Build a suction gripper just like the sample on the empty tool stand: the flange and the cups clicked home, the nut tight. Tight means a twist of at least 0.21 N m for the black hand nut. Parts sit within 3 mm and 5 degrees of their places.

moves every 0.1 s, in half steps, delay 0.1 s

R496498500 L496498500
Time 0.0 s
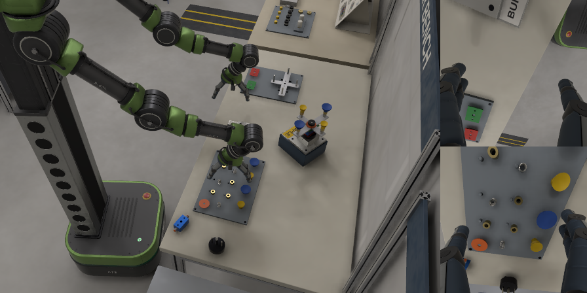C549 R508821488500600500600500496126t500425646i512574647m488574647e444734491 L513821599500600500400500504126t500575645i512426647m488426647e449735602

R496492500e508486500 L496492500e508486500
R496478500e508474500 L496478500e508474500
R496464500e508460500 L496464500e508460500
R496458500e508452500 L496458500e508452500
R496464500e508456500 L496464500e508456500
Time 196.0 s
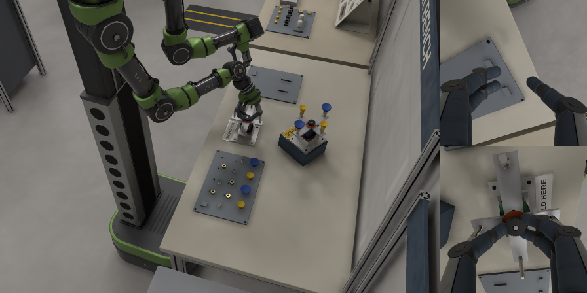C549 R529814561500600500406500535016t500484644i512519645m488516645e444750514 L525812646500600500435500576036t500527645i512474647m488474646e457755597

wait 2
R496496498t500516493i500486495m500487495
Rt500500499i500499500m500499500
R496494498t500499500i500501500m500501500
R498494498t500498500i500503500m500502500
R498494498t500498500i500503500m500503500
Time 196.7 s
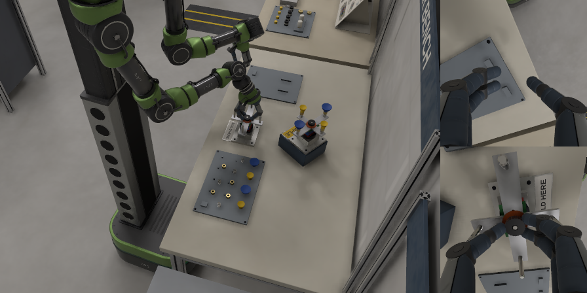C549 R529814560500600500406500535021t500481644i512520646m488518646e444750514 L525812646500600500435500576036t500527645i512474647m488474646e457755597

hold
hold
Ri500499500m500500499
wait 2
R498494498500490500500t500501500i500498500m500499500
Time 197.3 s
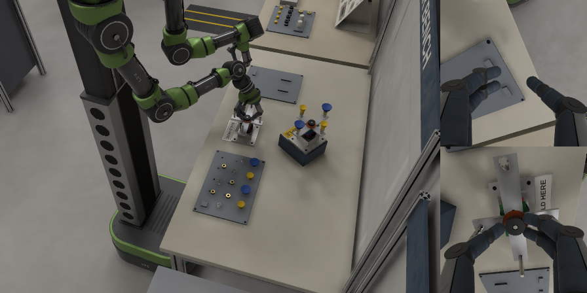C549 R529813560500600500406500535025t500479644i512522646m488520646e444750514 L525812646500600500435500576036t500527645i512474647m488474646e457755597

R498490498500480500500
R498490498500472500500
R498494500500470500500m500498500
R498504500500470500500
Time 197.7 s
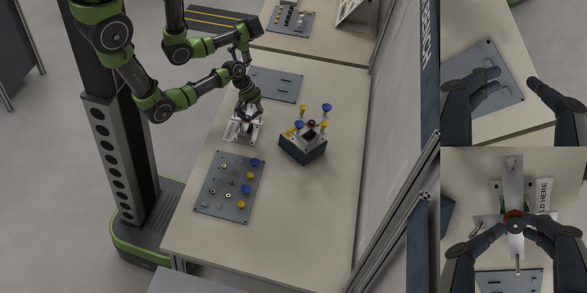C549 R529812560500600500403500525023t500480644i512520646m488520646e443751513 L525812646500600500435500576036t500527645i512474647m488474646e457755597

R498510500500470498500t500501502i500497501m500498501
R498510500500478498500t500502502i500496501m500502501
Rt500503501i500501500
Rt500506500
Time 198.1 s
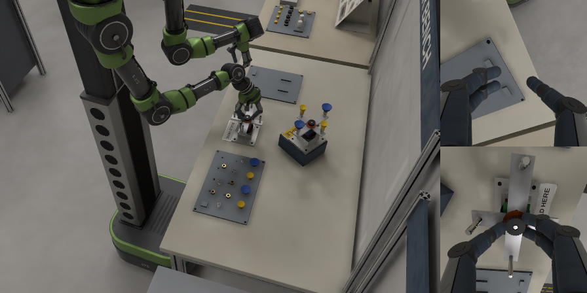C549 R529813560500600500401500511022t500481646i512520647m488520647e442751512 L524812646500600500435500576036t500527645i512474647m488474646e457755597

R498502498t500512495i500489496m500490497
R496506498t500523488i500477492m500480493
R496510500502502500500t500527484i500473489m500476490
R496510500500516500500t500521489i500478492m500481493
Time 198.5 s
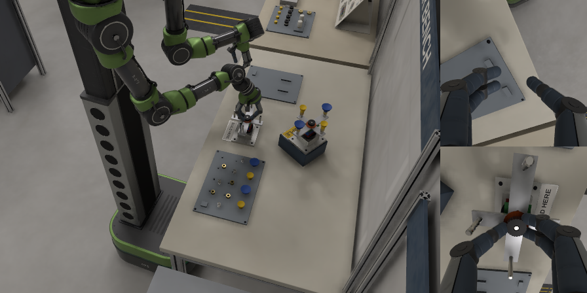C549 R530814560500600500400500510018t500484645i512519646m488519646e442751512 L525812646500600500435500576036t500527645i512474647m488474646e457755597

R496510498500532500500t500524488i500477491m500480492
R496510498500544500500t500527485i500475490m500477491
R496510498500550500500t500530482i500473488m500475489
R496508498500554500500t500530483i500474489
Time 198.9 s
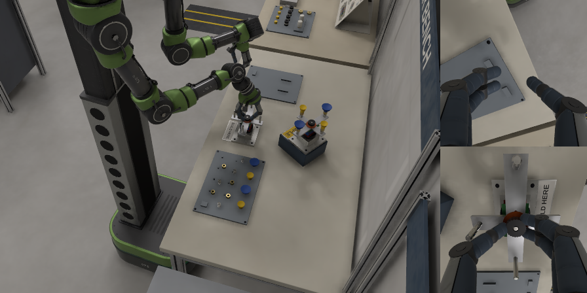C549 R529814560500600500403500525017t500484644i512517646m488518646e443751513 L524812646500600501435500576036t500527645i512474647m488474646e457755597

R496508498500550500500
R496508500500522500500
R496508500500492498500t500523488i500481493m500481493
R498504502500480498500t500508497i500494498m500493498
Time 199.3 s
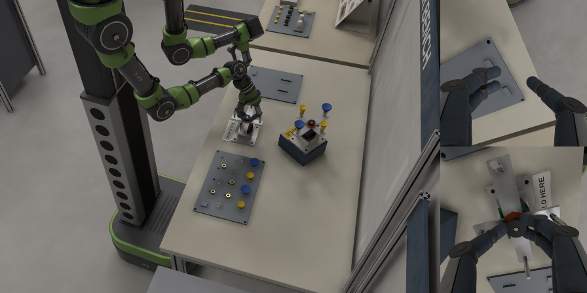C549 R529814560499600501410499544017t500484644i512517645m488518646e446750515 L525812646500600500435500576036t500527645i512474647m488474646e457755597

R498500502t500499500i500501500m500501500
R498496500t500499500i500503500m500502500
R498494500t500498500i500504500m500503500
R498492500t500498500
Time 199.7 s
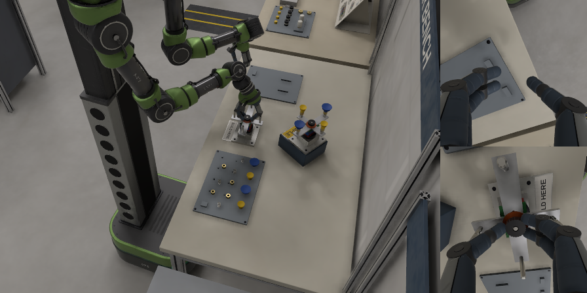C549 R529814560500600501407500537022t500481645i512520646m488520646e444750514 L525812646500600500435500576036t500527645i512474647m488474646e457755597

Rm500502500
Ri500501500m500501500
Rm500499500
Rm500499500
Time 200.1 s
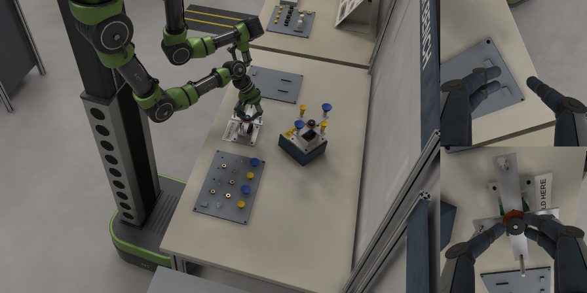C549 R529813560500600500407500537026t500479645i512522646m488522646e444750514 L525812646500600500435500576036t500527645i512474647m488474646e457755597

Rt500498500m500500501
R498496500500492500500
R498492500498480500500t500498501i500500501
R496490498498470500500
R496492498500462500500
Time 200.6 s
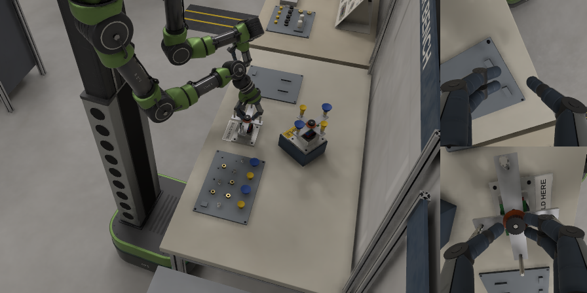C549 R529813560500600500406500533028t500478645i512522646m488522647e444750514 L525812646500600500435500576036t500527645i512474647m488474646e457755597

R496500498500460500500t500499500
R498508500500458500500
R498512500500466500500t500505500i500495500m500495500
R498508500500478500500t500505500
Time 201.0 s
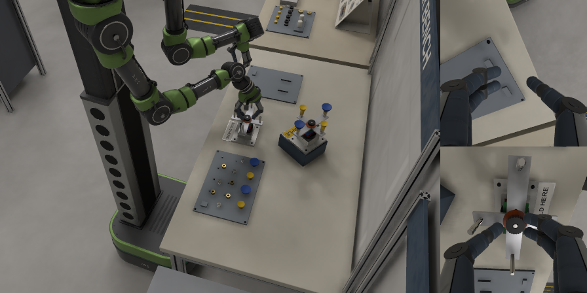C549 R529812560500600499401500513029t500476645i512522647m488522647e442751512 L524812646500600500435500576036t500527645i512474647m488474646e457755597

Rt500505500i500495500m500495500
Rt500505500i500499500m500499500
R498502498t500507498i500494498m500494498
R498508498t500519491i500484494m500484494
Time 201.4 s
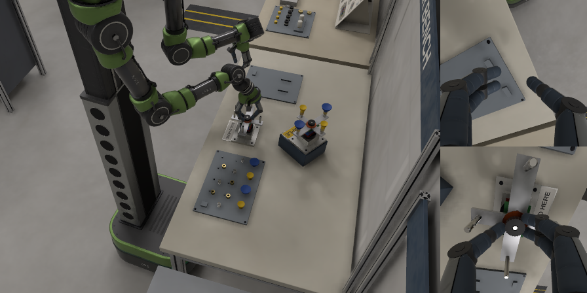C549 R529813560500600499400500503021t500481646i512519647m488519647e442752511 L525812646500600500435500576036t500527645i512474647m488474646e457755597

R498512498500508500500t500529484i500475489m500475489
R498510498500524500500t500531482i500473488m500473488
R498510498500538498500i500473488
R498510498500548498500
